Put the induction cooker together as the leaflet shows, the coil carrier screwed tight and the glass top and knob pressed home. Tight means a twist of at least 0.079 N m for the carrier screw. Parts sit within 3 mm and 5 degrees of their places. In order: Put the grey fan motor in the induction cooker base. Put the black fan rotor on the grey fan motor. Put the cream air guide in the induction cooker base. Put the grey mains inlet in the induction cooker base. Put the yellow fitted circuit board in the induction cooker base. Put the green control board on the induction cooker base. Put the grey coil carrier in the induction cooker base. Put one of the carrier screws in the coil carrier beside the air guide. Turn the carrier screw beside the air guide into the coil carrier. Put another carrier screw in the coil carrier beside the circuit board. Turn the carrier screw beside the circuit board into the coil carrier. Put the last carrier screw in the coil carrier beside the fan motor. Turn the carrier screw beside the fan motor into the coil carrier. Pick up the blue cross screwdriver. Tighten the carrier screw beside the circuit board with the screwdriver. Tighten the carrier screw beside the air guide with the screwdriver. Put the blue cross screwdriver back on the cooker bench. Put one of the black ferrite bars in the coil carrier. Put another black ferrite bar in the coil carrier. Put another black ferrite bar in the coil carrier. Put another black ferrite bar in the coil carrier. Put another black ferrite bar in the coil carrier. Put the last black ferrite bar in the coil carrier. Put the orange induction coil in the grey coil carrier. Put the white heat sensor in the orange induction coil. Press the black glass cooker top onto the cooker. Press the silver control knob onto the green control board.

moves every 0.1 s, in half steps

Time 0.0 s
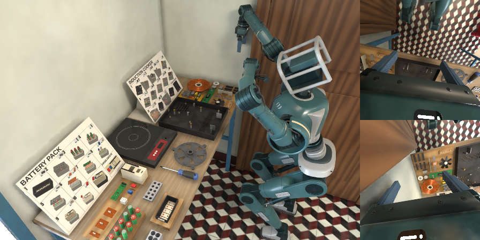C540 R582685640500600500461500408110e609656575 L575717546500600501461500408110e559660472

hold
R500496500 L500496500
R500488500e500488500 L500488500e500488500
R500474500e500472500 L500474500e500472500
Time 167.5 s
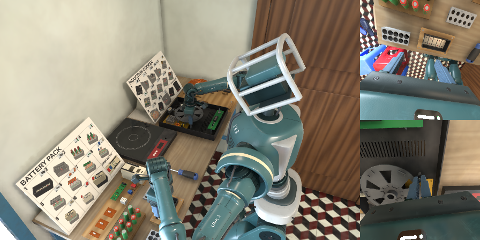C540 R503754548501600500471500404007e575698568 L474726396500600500539500592080e498683326

R500502500500606500500
R500502500500606500500
R500502500500608500500
R500500500500608500500
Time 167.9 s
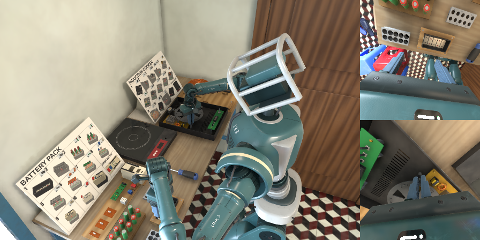C540 R503754548500600499411500455007e576700568 L474726396500600500539500592080e498683326

R500500500500606500500
R500500500500606500500
R500500500500606500500
R500500500500608500500
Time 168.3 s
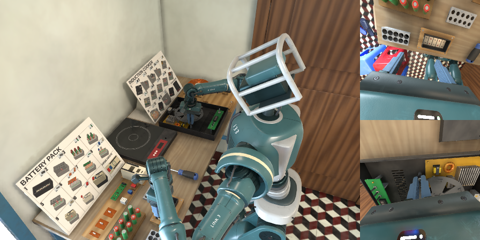C540 R503754548500600499406501534007e576702567 L474726396500600500539500592080e498683326

R500500500500608500500
R500500500500606500500
R500500500500606498500
R500500500500606498500e498502498
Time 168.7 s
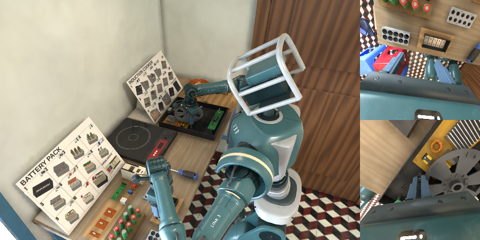C540 R503754548501600499459501591007e576704567 L474726396500600500539500592080e498683326

R500500500502608500500
R500500500502608500500
R500500500500608500500
R500500500500606500500
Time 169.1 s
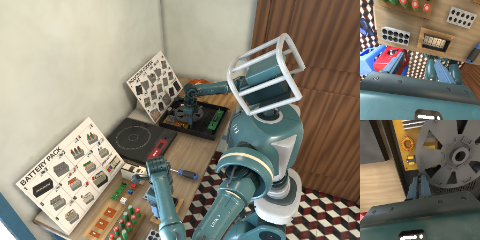C540 R503754548500600499538501592007e576705566 L474726396500600500539500592080e498683326

R500500500500606500500
R500500500500608500500
R500500500502608498500
R500500500502608498500
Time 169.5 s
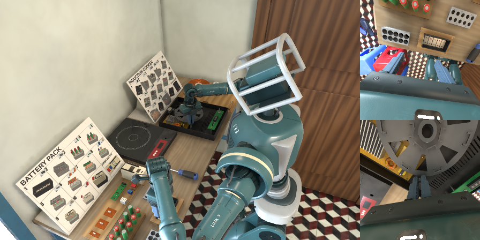C540 R503754548501600500593499536007e576708565 L474726396500600500539500592080e498683326

R500500500500608500500
R500500500500608500500
R500500500500600500500
R500500500500564500500
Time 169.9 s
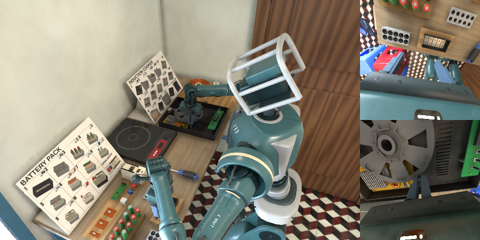C540 R503754548500600499593499464007e576711564 L474726396500600500539500592080e498683326

hold
hold
hold
R500500500500500500514
R500500500500500500507
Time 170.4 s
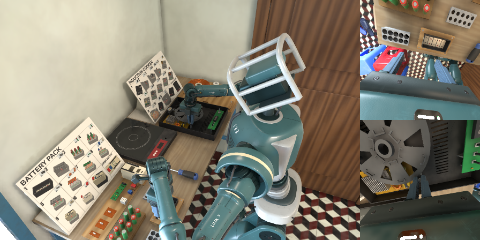C540 R503754548501600499592499460009e576711564 L474726396500600500539500592080e498683326

hold
hold
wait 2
R502486502500498500500
R507472507500492500505
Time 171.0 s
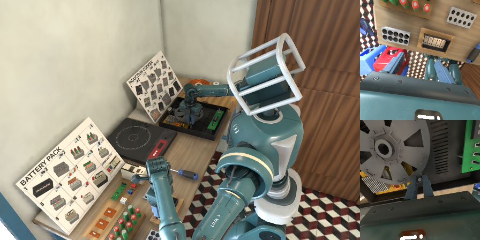C540 R503753548501600499592499460014e576711564 L474726396500600500539500592080e498683326

R522468520500476500500
R539474533500460500500
R556486549500446500500
R568498559500434500500
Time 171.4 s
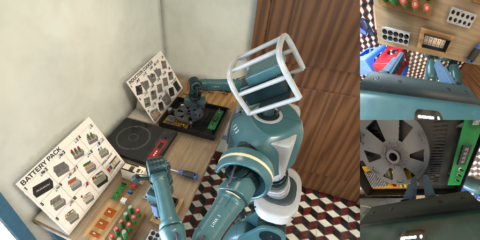C540 R511747555500600499599499487019e584705567 L474726396500600500539500592080e498683326

R571502562500428500500
R571500562500428500500
R573500562500428500500
R573500562500426500500
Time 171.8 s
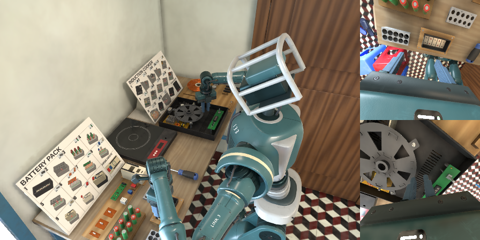C540 R527748568500600499592500540019e602693569 L474726396500600500539500592080e498683326

R571500562500426500500
R571498564500428500500
R573500564500428500500
R573500562500426500500
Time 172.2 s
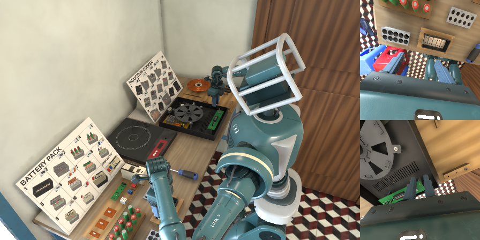C540 R542748582500600499557501582019e615679567 L474726396500600500539500592080e498683326

R571500562500426500500
R571500562500428500500
R570500560500428500500
R568500559500430500500
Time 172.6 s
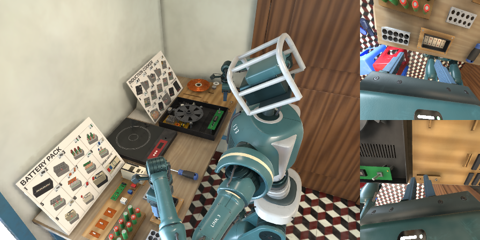C540 R558748596500600499506501600019e621668564 L474726396500600500539500592080e498683326

R558510550500440500500
R546522538500452500500
R527528524502470498500
R512526510502486498500
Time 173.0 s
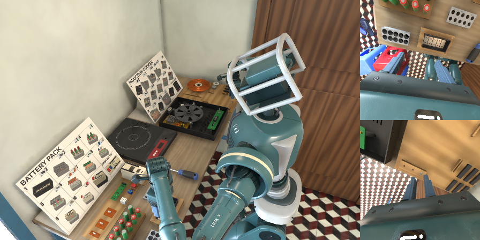C540 R568752604500600499471501596019e622666563 L474726396500600500539500592080e498683326

R502516502500496500500
hold
hold
hold
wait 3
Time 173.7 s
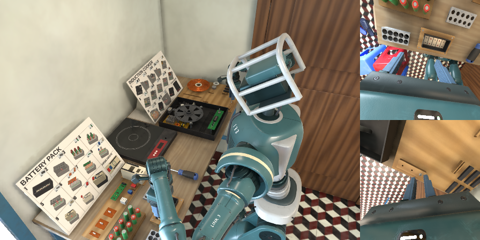C540 R568754605500600499469501595019e622667563 L474726396500600500539500592080e498683326

R500510502
R500520502
R500526500
R500526500
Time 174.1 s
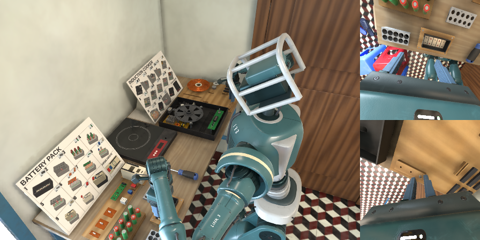C540 R568758605500600499469501595019e621668564 L474726396500600500539500592080e498683326

R500524500
R498518500
R498510500
hold
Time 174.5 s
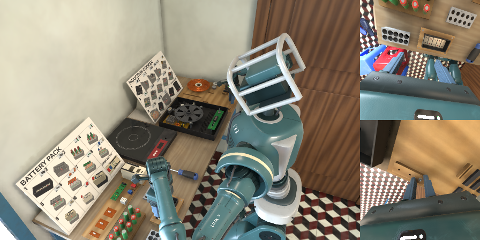C540 R568761605500600499469501595019e620670565 L474726396500600500539500592080e498683326

hold
R500500500500500500480
hold
hold
hold
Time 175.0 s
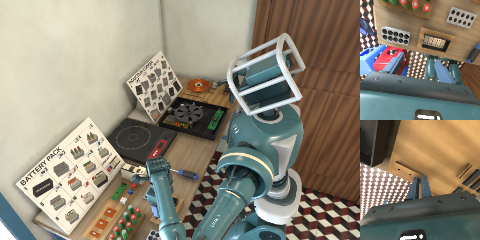C540 R568761605500600499469501595008e620670565 L474726396500600500539500592080e498683326

hold
hold
R500484500
R500464500
R498442500500498502500
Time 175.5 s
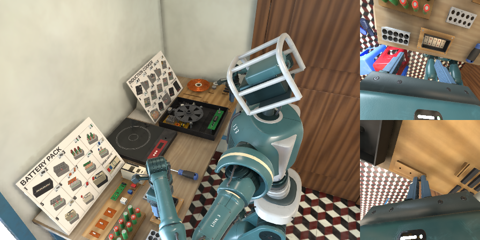C540 R568758605500600499469501595008e621668564 L474726396500600500539500592080e498683326

R491432498500496500500
R470444491500488500500
R444462486500478500500
R423482480500470500500
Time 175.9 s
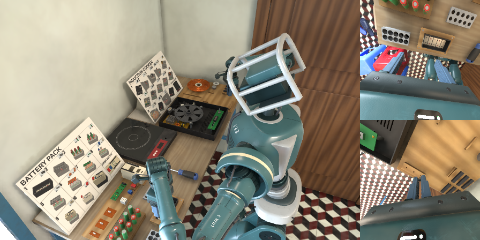C540 R562746603500600499460501592008e621667564 L474726396500600500539500592080e498683326

R410494476500464500500
R405500473500462498500
R405502473500462500500
R406502475500462500500e426572516
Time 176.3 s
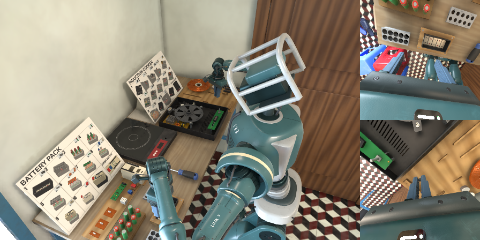C540 R542745597500600499436501577008e611685568 L474726396500600500539500592080e498683326

R404500475500462500500e417560511
R404498475500462500500e415556504
R405502473500462500500e412548498
R405502473500462502500e410532496
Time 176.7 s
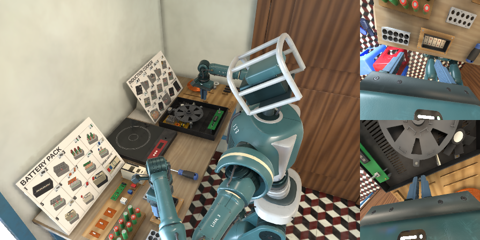C540 R521745592501600499416501555008e592697570 L474726396500600500539500592080e498683326

R404502475500462502500
R404500475500462500500
R406500475502462500500
R406500475502462502500
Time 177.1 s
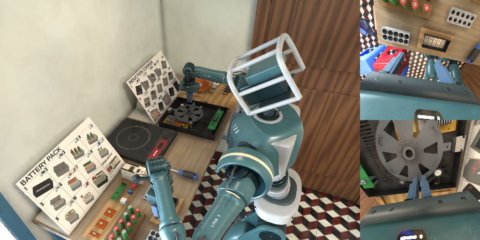C540 R500745586501600499404501528008e571700567 L474726396500600500539500592080e498683326

R406502475500464502500
R414508475500466500500
R427518479500470500500
R453526488500482502500
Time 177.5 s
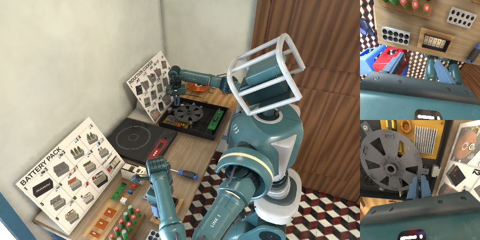C540 R481747581501600499400501503008e552699560 L474726396500600500539500592080e498683326

R479528496502492502500
R496518499
hold
hold
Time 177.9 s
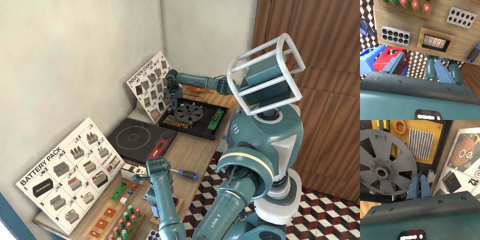C540 R478750580500600500400500499008e550700558 L474726396500600500539500592080e498683326

hold
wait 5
R500506500498500500500
R498512502
R498514500
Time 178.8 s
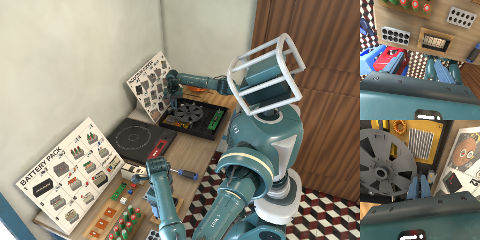C540 R478752580500600499400500499008e550700558 L474726396500600500539500592080e498683326

R500510500
R500506500
hold
hold
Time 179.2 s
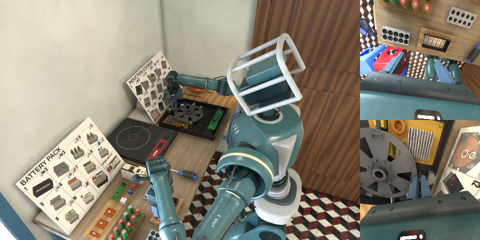C540 R478753580500600499400500499008e550701558 L474726396500600500539500592080e498683326

R500502500
R500502498500508500500
R500502498500544500500
R500502498500582500500
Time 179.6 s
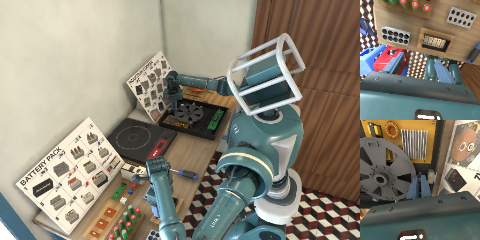C540 R478753580500600499402500522008e550701558 L474726396500600500539500592080e498683326

R500502498500600500500
R500502498500604500500
R500502498500604500500e497514492
R500502498500604500500
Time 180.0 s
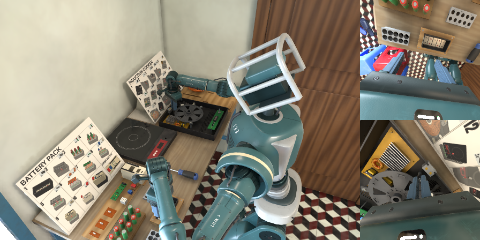C540 R478753580500600499447501585008e549703557 L474726396500600500539500592080e498683326

R500502498500604500500
R500502498500604500500
R500502498498604500500
R500502498498604500500
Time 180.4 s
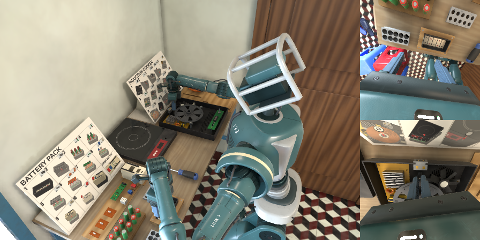C540 R478753580500600499523501597008e549705556 L474726396500600500539500592080e498683326

R500502498500604498500
R500502498500604498500e494514489
R500502498500604500500
R500502498500604500500
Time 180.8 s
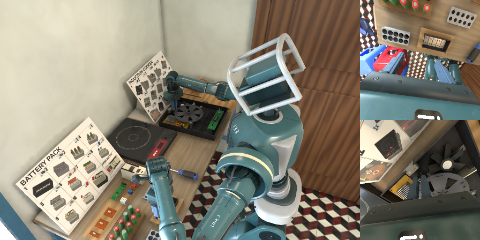C540 R478753580500600499585500552008e548707554 L474726396500600500539500592080e498683326

R499502496498604500500
R499502496498604500500
R499502496500604500500
R499502496500604498500
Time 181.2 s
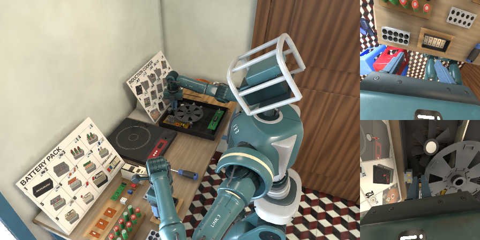C540 R478753580500600500597500476008e548709553 L474726396500600500539500592080e498683326

R499502496498606498500
R499502496498604500500e500498502
R499502496498604500500
R499502496498604500500
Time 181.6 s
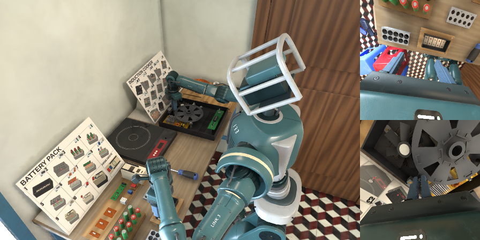C540 R478753580500600499551499414008e547709553 L474726396500600500539500592080e498683326

R499502496498604500500
R499500496498598500500
R499500496500560500500
R498500498500520500500
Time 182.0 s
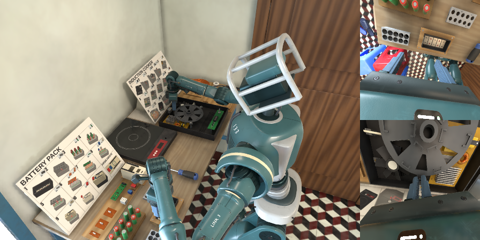C540 R478753580500600500497500400008e547711551 L474726396500600500539500592080e498683326

hold
hold
R500500498498500500514
R500500498498500500505
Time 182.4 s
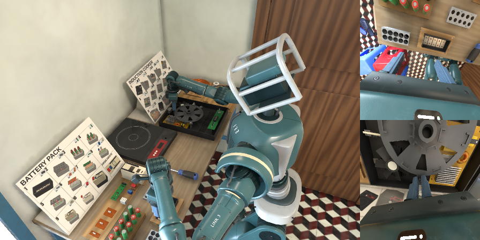C540 R478753580500600499496499400013e546711551 L474726396500600500539500592080e498683326

hold
R500500500
R500500500500492500500
R500500500500452500500
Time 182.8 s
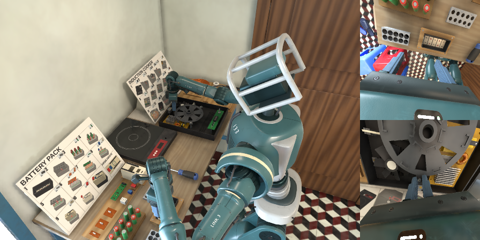C540 R478753580500600499503499400013e546711551 L474726396500600500539500592080e498683326

R500500500500412500500
R500500500500394500500
R500500502500390502500
R500500502500390502500
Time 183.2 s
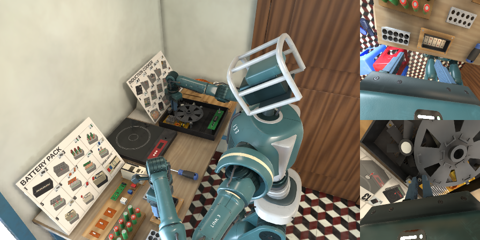C540 R478753580500600499574499432013e548708553 L474726396500600500539500592080e498683326

R500498500500388500500
R498498500500388500500
R500500500500390500500
R500500500500390500500
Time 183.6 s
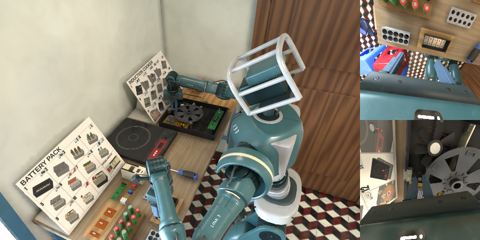C540 R478753580500600499600500510013e548706555 L474726396500600500539500592080e498683326

R500500500500390502500e503496506
R500500500500390502500
R500502500500390500500
R500500500500390500500
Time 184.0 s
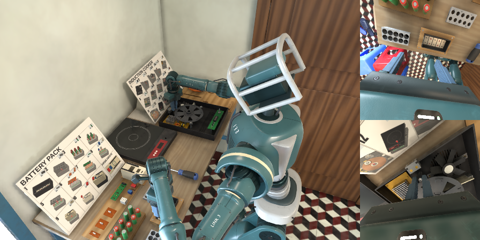C540 R478753580500600499560501580013e549704556 L474726396500600500539500592080e498683326

R500500500500388500500
R500500500500390500500
R500500500500390500500
R500498502500390500500
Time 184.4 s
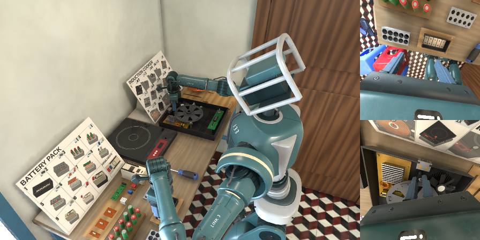C540 R478753580500600499480501598013e550702557 L474726396500600500539500592080e498683326

R500498500498390500500e502498500
R500500500498390500500
R500502500500390500500
R500500500500390502500
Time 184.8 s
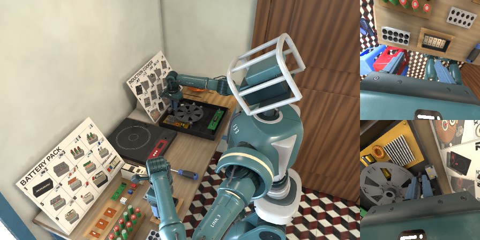C540 R478753580500600499414501551013e550701558 L474726396500600500539500592080e498683326

R500500500500390502500
R500500500500390500500
R500500500500388500500
R500500500500390500500
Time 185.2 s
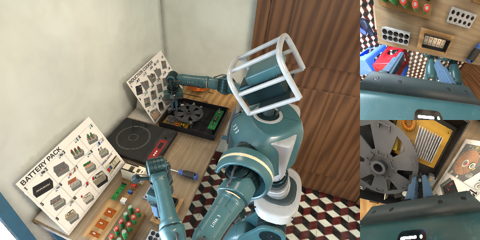C540 R478753580500600499405500470013e550699559 L474726396500600500539500592080e498683326

R500500500500390500500
R500500500500390500500
R500500500500398500500
R500502500500436500500
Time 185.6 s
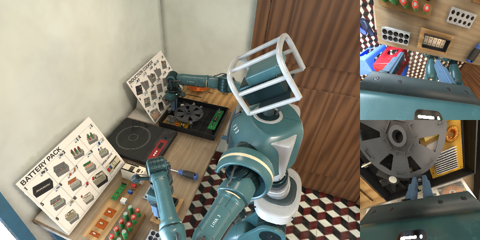C540 R478753580500600499452499412013e550697559 L474726396500600500539500592080e498683326

R500506502500476500500
hold
hold
R500500498500502500487
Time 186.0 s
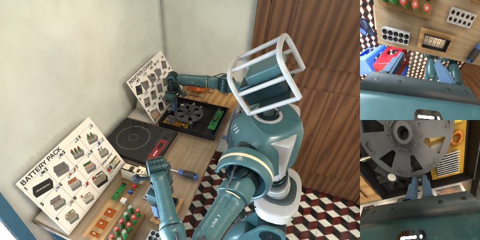C540 R478754580500600499456499410012e550697559 L474726396500600500539500592080e498683326

hold
hold
hold
hold
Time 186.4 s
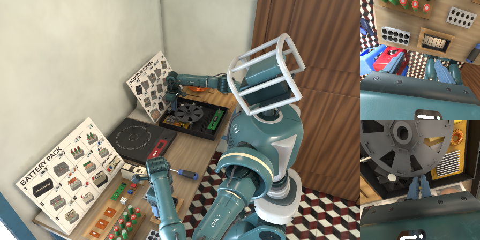C540 R478754580500600499455499411008e550697559 L474726396500600500539500592080e498683326

hold
R500500500500546500500
R500500500500592500500
R500500500500608500500e497512496
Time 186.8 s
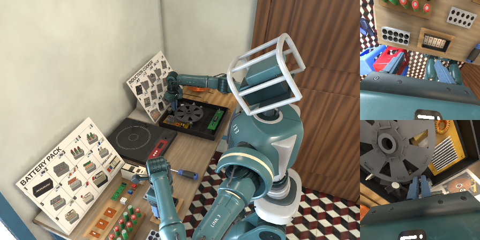C540 R478754580500600499421500438008e550698559 L474726396500600500539500592080e498683326

R500500498500608500500
R500500498500610500500
R500500500500610500500
R500500500500610500500
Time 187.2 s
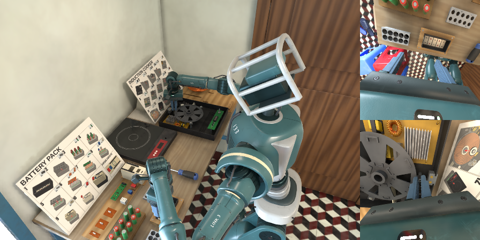C540 R478754580500600499401500516008e550700559 L474726396500600500539500592080e498683326

R500500500500610500500
R500500500500610500500
R500500500500608500500
R500500498500610500500e499512494
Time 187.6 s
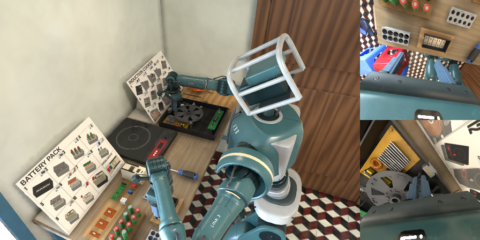C540 R478754580500600499445501584008e550701558 L474726396500600500539500592080e498683326

R500500498500610500500
R500500498500610500500
R500500498498610500500
R500500498500610500500
